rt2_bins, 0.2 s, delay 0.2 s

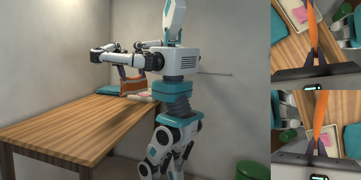R 423 -97 1009, -16 -9 -98, 99 1 -16, 13. L 422 104 1008, -15 -25 -96, -99 0 16, 16. Base. Camera -749 1109 1290, 70 -68 -23, -69 -72 4

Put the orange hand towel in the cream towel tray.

0 132 114 128 128 131 134 242 127 114 128 128 133 135 238 128 128 128
